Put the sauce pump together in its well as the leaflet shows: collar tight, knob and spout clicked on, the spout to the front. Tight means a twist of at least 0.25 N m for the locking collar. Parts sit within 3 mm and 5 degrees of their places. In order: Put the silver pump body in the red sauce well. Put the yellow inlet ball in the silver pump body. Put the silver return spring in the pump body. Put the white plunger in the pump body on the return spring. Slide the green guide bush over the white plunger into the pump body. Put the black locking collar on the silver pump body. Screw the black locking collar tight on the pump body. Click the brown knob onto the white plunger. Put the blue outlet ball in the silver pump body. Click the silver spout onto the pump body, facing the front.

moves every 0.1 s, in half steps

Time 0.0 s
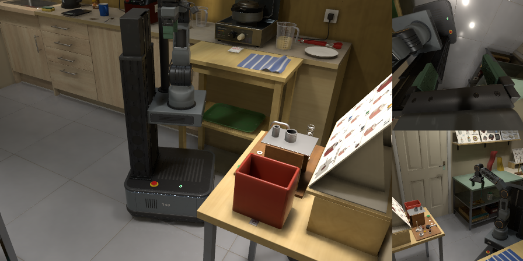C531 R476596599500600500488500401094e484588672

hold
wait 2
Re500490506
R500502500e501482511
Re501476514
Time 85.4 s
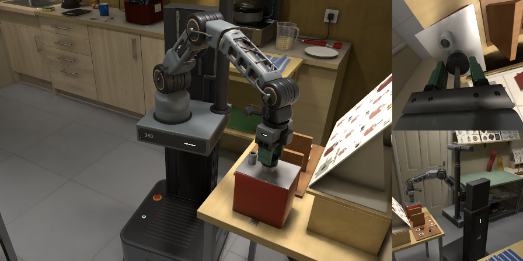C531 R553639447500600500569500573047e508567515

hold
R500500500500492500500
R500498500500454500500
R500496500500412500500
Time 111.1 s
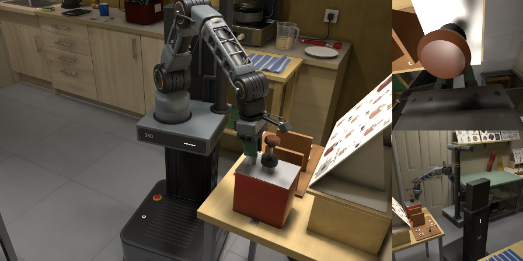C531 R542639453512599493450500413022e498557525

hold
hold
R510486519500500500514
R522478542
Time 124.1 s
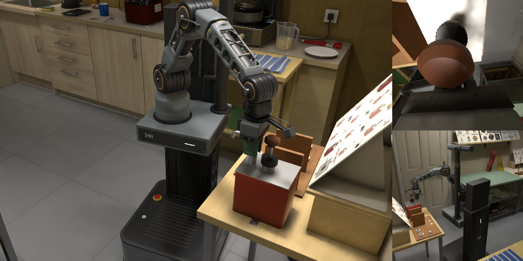C531 R542639454500600500450500413020e501559522

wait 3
R500496500
R498494499
R498492499
hold
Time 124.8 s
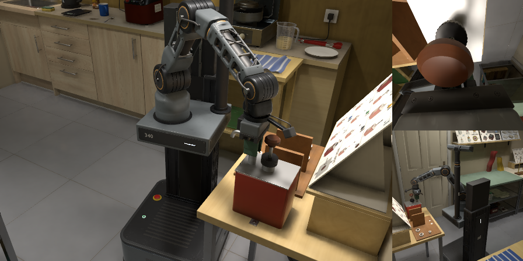C531 R542638454500600501450501413020e501559522

hold
hold
hold
R502500501
R500502503498502499515
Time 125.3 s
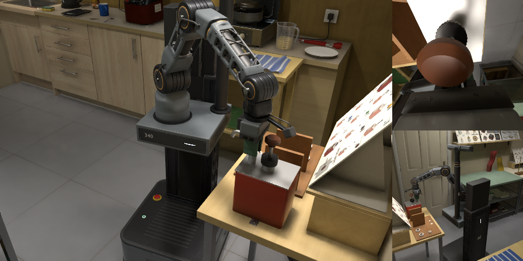C531 R542639454500600501450501413020e501559522

R499502502500502500514
R500498500500500500500
R500500500
hold
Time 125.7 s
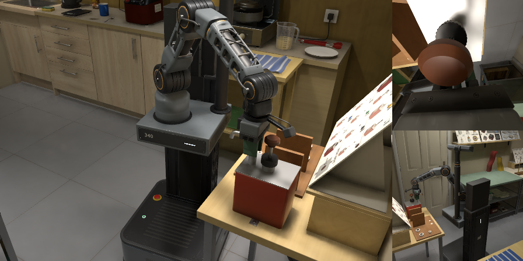C531 R542639454500600500450500414025e501559522

hold
hold
hold
R500500500500500500481
hold
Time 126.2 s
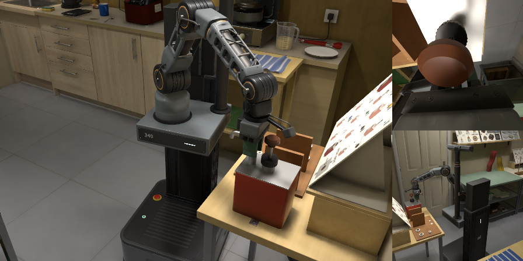C531 R542639454500600500450500414025e501559522

hold
hold
hold
R500500500500500500493
R500500500500500500504
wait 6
R500488500
R498476499
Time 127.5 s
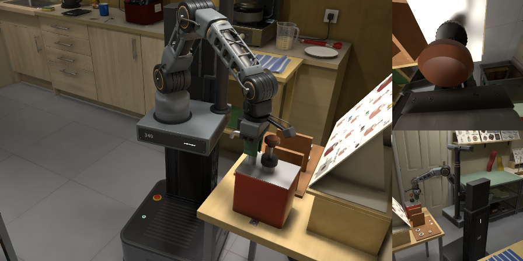C531 R542638454500600500450500414020e501559522

R498472499
R500474500
R500476500
R500478500
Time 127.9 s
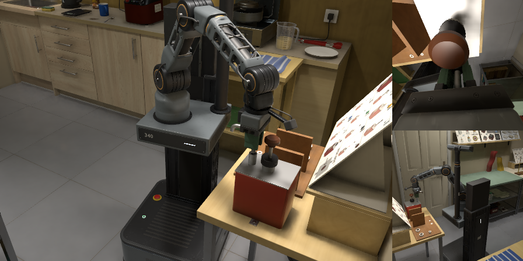C531 R542632454500600500450500414020e500558523

hold
R500496500
hold
hold
R500502500502500501500
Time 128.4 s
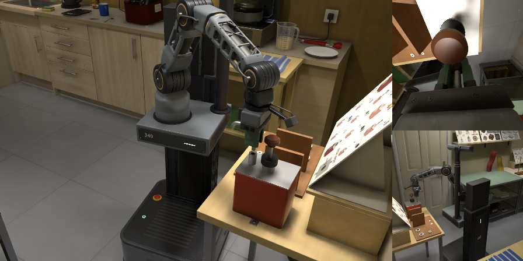C531 R542631454500600500450500414020e500558524

R500506500503500503500
R500510500502502504500
R500512500503502505500
R502510501
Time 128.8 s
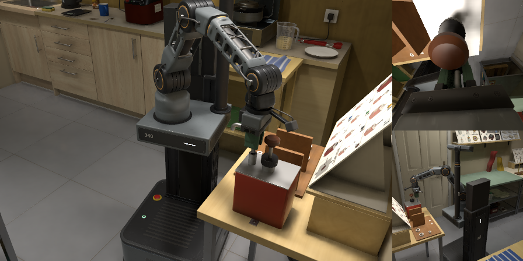C531 R542633454497600503449501414020e501559522

R501510498500500503500
R500510500
R499512502
R499512502
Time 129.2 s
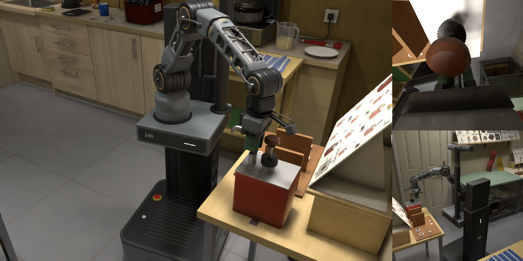C531 R542635454496600502449500414020e502560521

R500510500
R500512500
R500512500
R498512499
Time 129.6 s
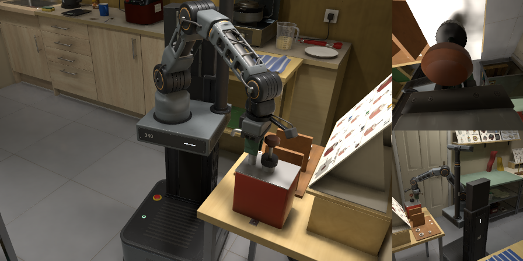C531 R542638454496600502449500414020e502560521

R498512499
R500510500
R500512500
R500516500
